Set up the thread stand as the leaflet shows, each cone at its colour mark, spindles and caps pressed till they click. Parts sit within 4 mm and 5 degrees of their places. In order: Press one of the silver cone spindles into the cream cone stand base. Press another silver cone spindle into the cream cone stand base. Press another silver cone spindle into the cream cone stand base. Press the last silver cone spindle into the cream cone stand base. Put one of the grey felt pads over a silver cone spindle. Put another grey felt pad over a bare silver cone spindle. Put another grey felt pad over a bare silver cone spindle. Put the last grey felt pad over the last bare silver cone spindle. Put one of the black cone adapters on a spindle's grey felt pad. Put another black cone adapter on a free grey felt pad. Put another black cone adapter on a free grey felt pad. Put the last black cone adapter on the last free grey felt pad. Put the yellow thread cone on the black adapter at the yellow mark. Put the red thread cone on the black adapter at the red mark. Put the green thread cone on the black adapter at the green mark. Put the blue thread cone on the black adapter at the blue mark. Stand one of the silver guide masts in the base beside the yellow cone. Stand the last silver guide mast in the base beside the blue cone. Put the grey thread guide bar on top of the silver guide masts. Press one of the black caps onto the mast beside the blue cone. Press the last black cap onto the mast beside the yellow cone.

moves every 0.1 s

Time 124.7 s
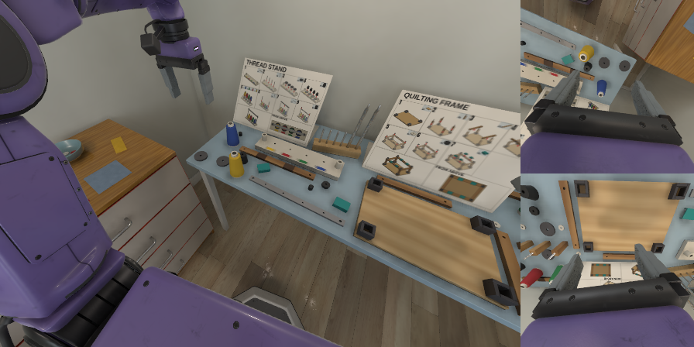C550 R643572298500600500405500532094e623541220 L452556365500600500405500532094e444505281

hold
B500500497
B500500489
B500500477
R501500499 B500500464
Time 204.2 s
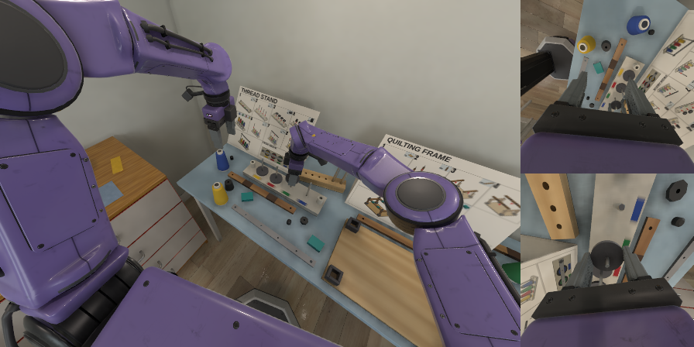C550 R531641361500600500476500403054e566564287 L469591364500600500540500592069e445508288

R500532500
R500529500
R500524500
R500516500
R500510500500500500515
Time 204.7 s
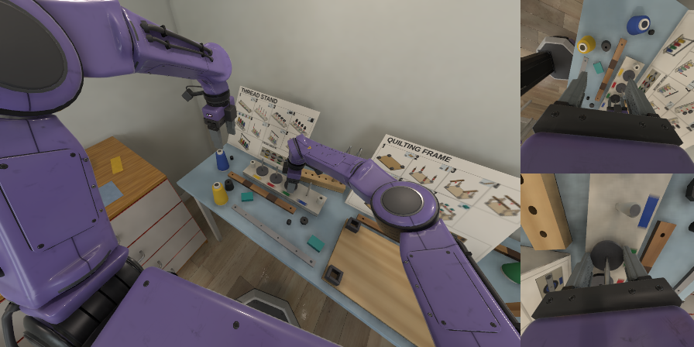C550 R531652361500600500476500403054e564571288 L469591364500600500540500592069e445508288

hold
hold
hold
R500499500
R501492499
R504483497
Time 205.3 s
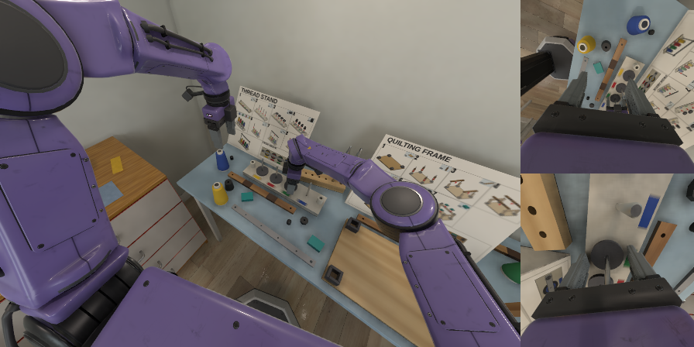C550 R532651361500600500476500403069e564571288 L469591364500600500540500592069e445508288

R515475490
R527471483
R539473475
R547477469
R552482466500498500500
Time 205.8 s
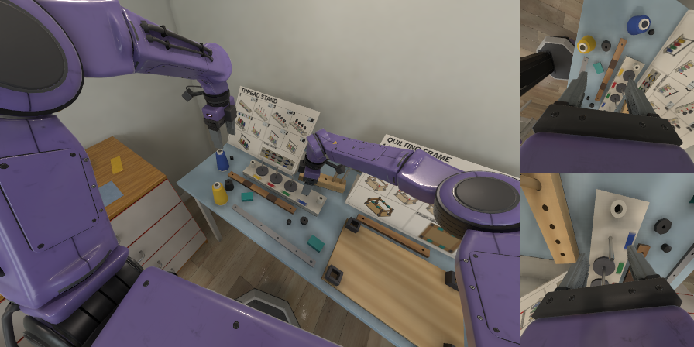C550 R547640351500600501476501403069e582558283 L469591364500600500540500592069e445508289

R553485465499497500500e550474469
R553488464499496500500
R554490464499496500500
R554492464499494500500
R554493464499493500500
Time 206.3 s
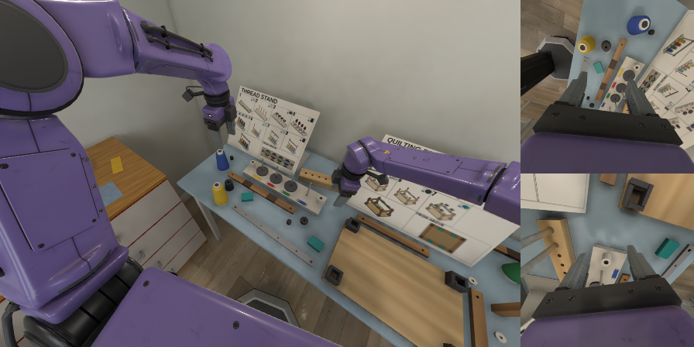C550 R571635335500600501484501401069e604549267 L469591364500600500540500592069e445508289

R553495465499489500500
R552497467499485499500
R552499468499481499500
R551499469499479499500
R551500469499478499500
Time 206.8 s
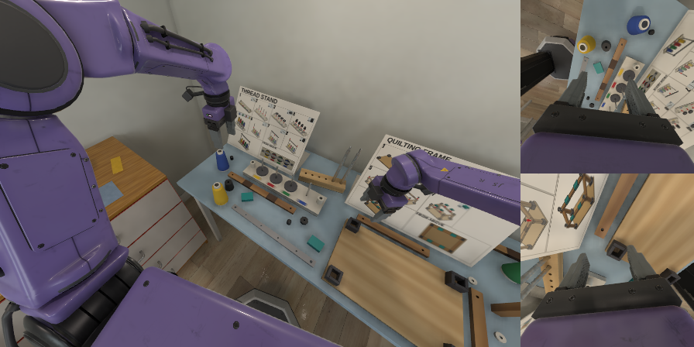C550 R594633321500600501510501400069e618547248 L469591364500600500540500592069e445508289

R551500469499477499500
R551500469499477500500
R551500469499478500500
R551501469499478499500
R550501469499478499500
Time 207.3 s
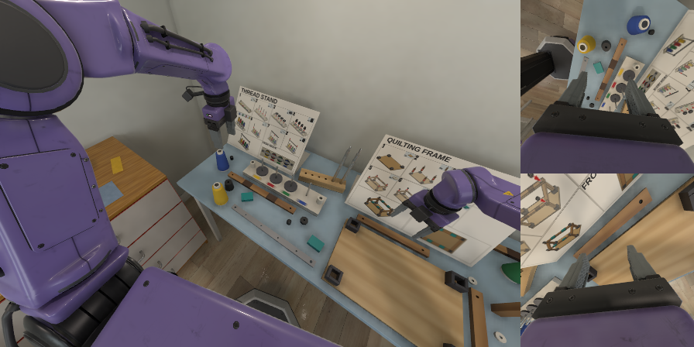C550 R617633307500600501544501410069e626550229 L469591364500600500540500592069e445508289

R551501469499478499500
R551501468499479499503
R552502467500484500500
R553503466500489500496
R555505465499493499500
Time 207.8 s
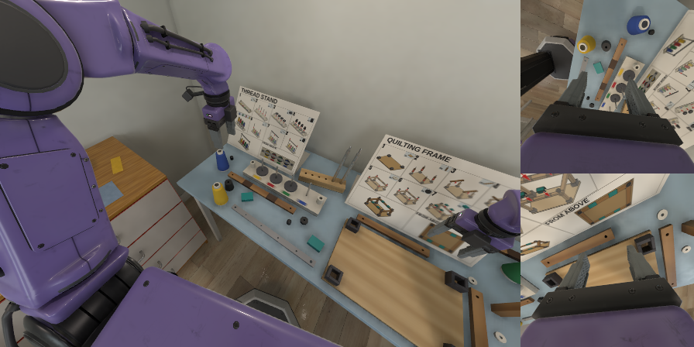C550 R641634292499600501566501425068e629558212 L469591364500600500540500592069e445508289

R555506464499496499500
R555506464499498499500
R555506464499498500500
R555506464e500525484
R555507463499498499500
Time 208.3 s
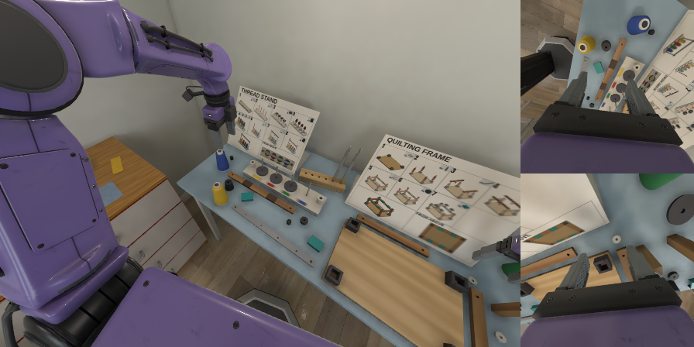C550 R663636278499600501569501427068e630569202 L469591364500600500540500592069e445508289

R555508462
R555510462499498499500
R554511462499497499500
R552513462
R548514466499498499500
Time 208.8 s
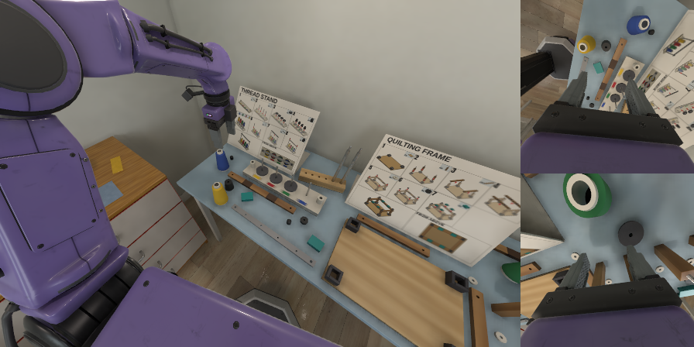C550 R689641260499600501571501430068e630570202 L469591364500600500540500592069e445508289

R541515471499498499500
R528514482
R515512491
R506508497
hold
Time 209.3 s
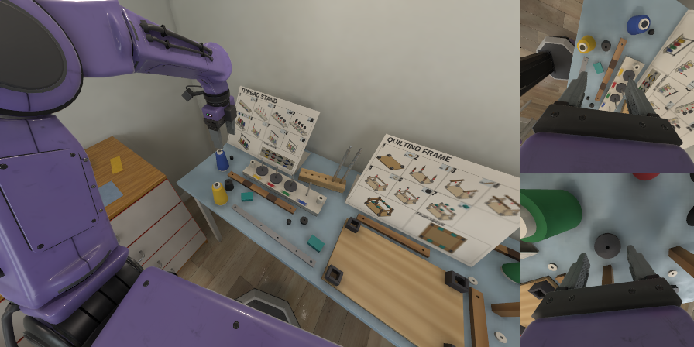C550 R699647253500600500572500431068e630567211 L469591364500600500540500592069e445508288

hold
hold
R500504499
R500508499
R500516499
R501521499
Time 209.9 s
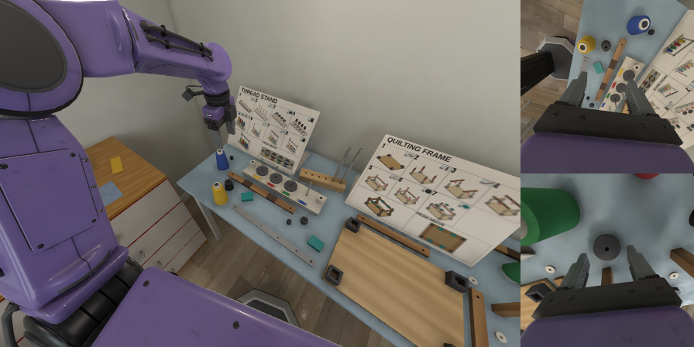C550 R699649253500600500572500431068e631568212 L469591364500600500540500592069e445508289

R501522499
R500520499
R500514500
R500509500
R500504500
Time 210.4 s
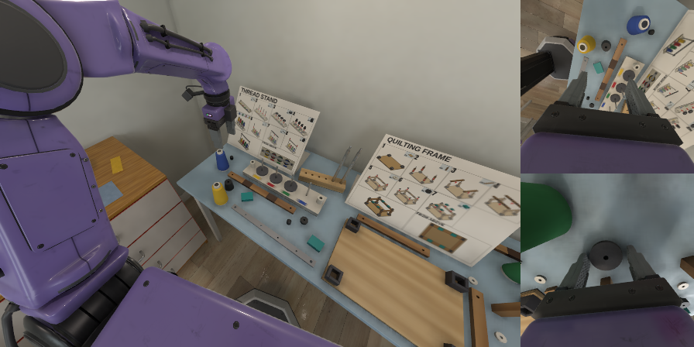C550 R699658253500600500572500431068e631570216 L469591364500600500540500592069e445508288

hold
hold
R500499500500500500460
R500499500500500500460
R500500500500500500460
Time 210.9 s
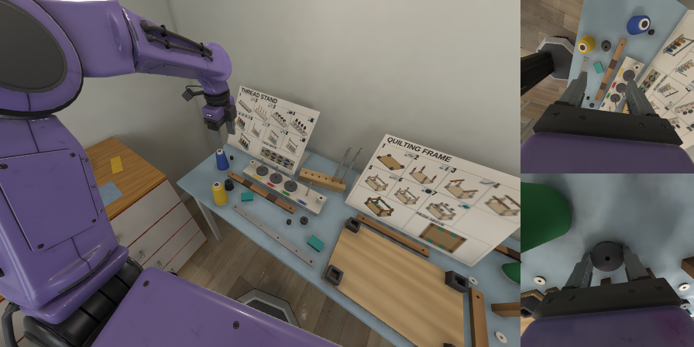C550 R699658253500600500572500431055e631570216 L469591364500600500540500592069e445508288

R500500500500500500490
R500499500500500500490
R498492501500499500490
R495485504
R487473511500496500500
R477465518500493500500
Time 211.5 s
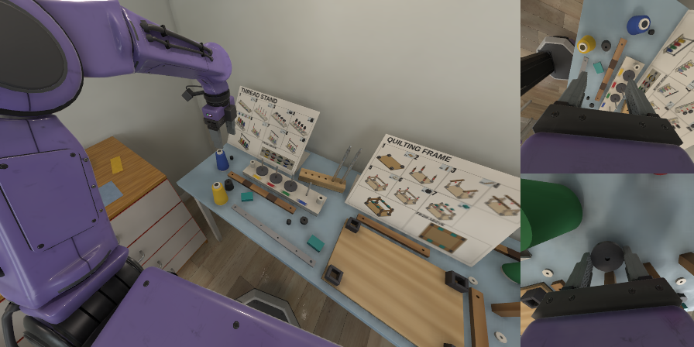C550 R696652255500600500575500433056e631568213 L469591364500600500540500592069e444508289

R467462525500490500500
R459465529500489500500
R453472532500489501500
R450479533500489501500
R447486533499491501500
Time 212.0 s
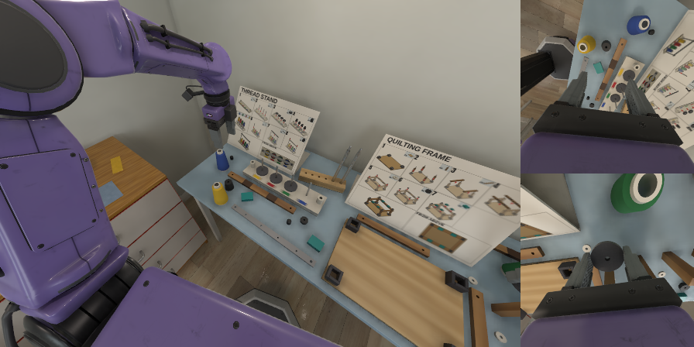C550 R677638269501600500585500447055e629571201 L469591364500600500540500592069e445508289

R446490533499492501500
R446492533500490501500e502492505
R446493532500487501500e501489508
R447494531500483501500
R448495531500480501500
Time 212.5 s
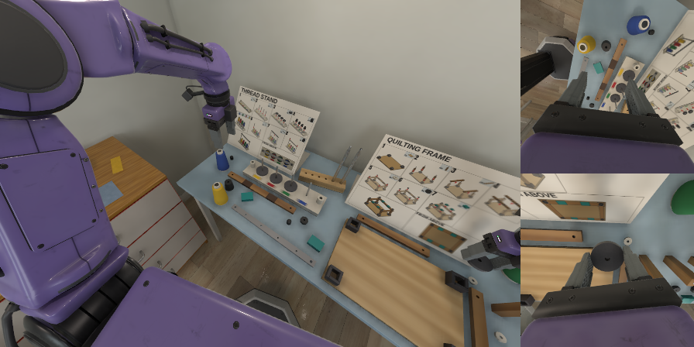C550 R653635284501600499593499464055e630567204 L469591364500600500540500592069e445508289

R448496531501478501500
R448496531501478501500
R448496531501478501500
R448496531500478501500
R448497531500477501500
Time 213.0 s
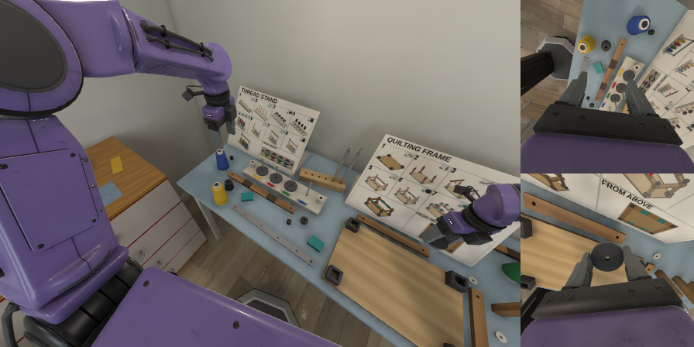C550 R630633298501600500600499498055e629556216 L469591364500600500540500592069e445508289

R448497531500477501500
R447496531501478501500
R447496530501478501500
R448496530500478501500
R448497530500478500500
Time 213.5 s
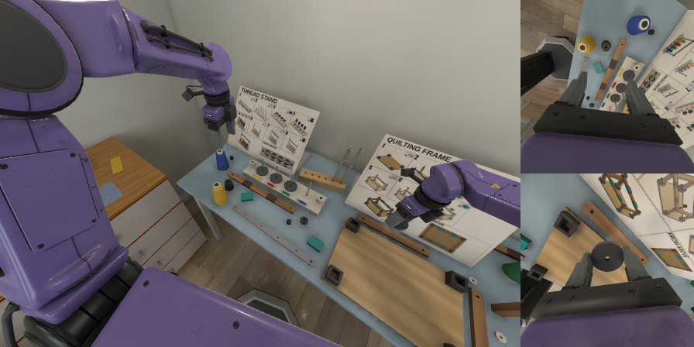C550 R609631310501600500595499530055e625548233 L469591364500600500540500592069e445508288

R448497531500478501500
R447496531501477501500
R448496531501477501500
R448496531500477501500
R447497531500478501500
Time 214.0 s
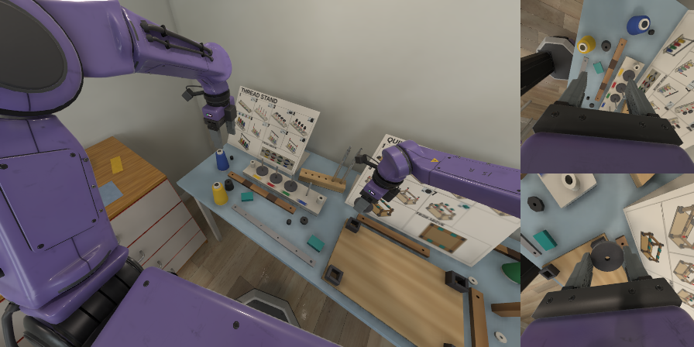C550 R586629324501600500579500561055e615545252 L469591364500600500540500592069e445508288

R447497531500478501500
R447497531501478501500
R448496531500478501500
R448496532500479501500
R449496533500482500500
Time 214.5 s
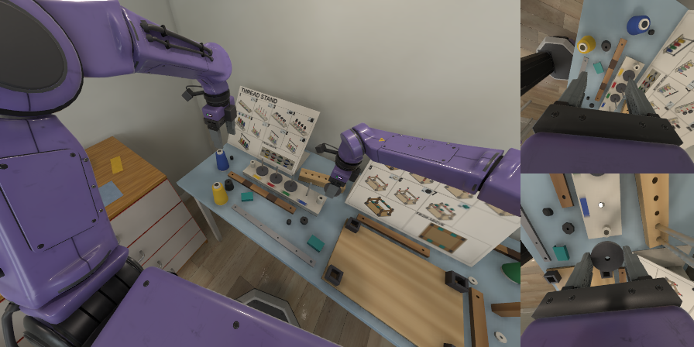C550 R560627340501600499551500586055e600546269 L469591364500600500540500592069e445508288

R453498532501485501500
R460502529501489501500
R474506520501493501500
R486508510
R495507503
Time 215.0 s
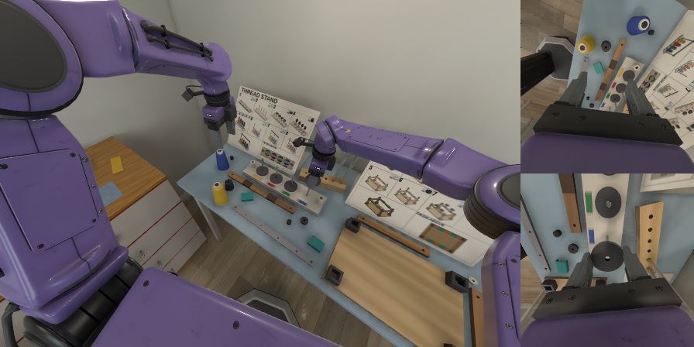C550 R547628350500600500540500592054e586550279 L469591364500600500540500592069e445508288

hold
hold
hold
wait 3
R500500500
R499501500
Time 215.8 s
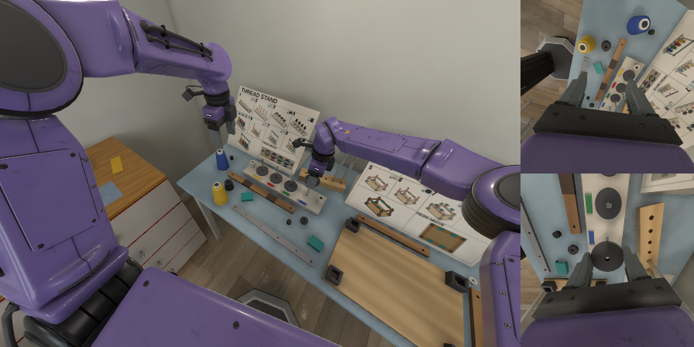C550 R547629350500600500540500592054e586551279 L469591364500600500540500592069e445508289

R498502500
R499504500
R500506500
R500507500
R500507500
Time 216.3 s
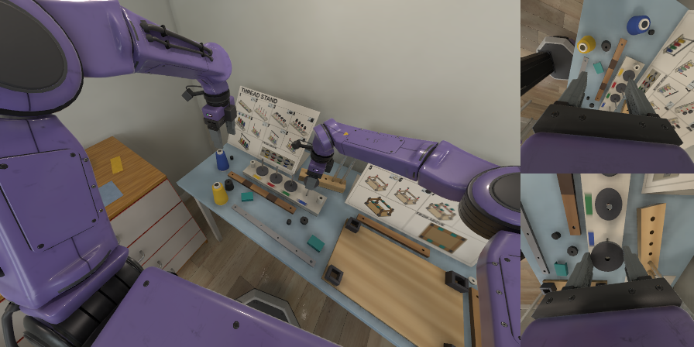C550 R546630350500600500540500592054e586552280 L469591364500600500540500592069e445508288

R500507500
R500506500
hold
hold
hold
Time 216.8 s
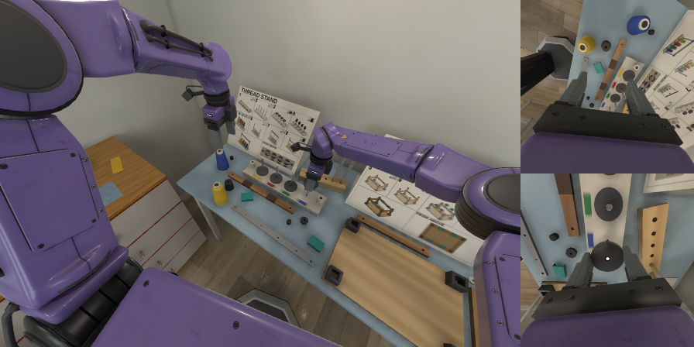C550 R546633350500600500540500592054e586553280 L469591364500600500540500592069e445508288

R500505499
R500511500
R500520500
R500527500
R500531500
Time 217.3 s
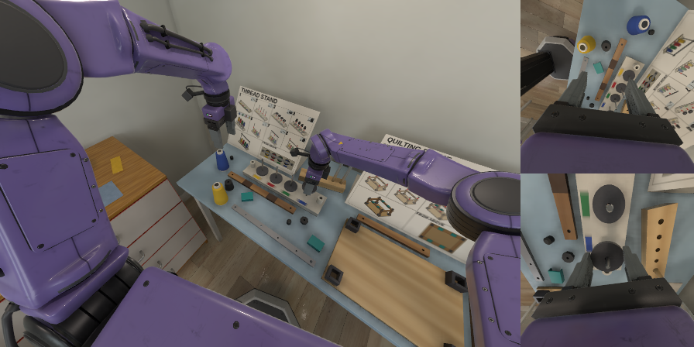C550 R546641350500600500540500592054e585556281 L469591364500600500540500592069e445508288

R500532499
R500529500
R500525500
R500517500
R500510500500500500515
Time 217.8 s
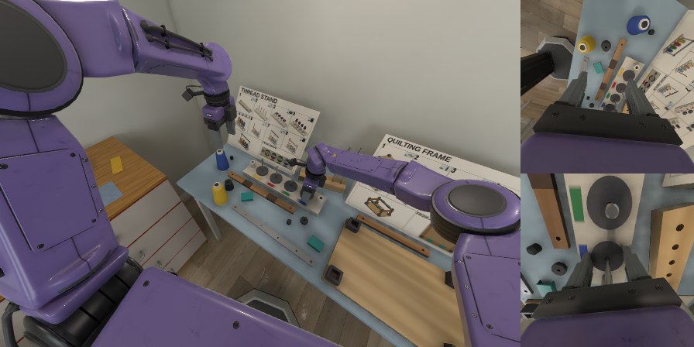C550 R546652350500600500540500592054e584564283 L469591364500600500540500592069e445508288

hold
hold
hold
R500498499 L500501500500500500503
R501492498 L499504500500497500500
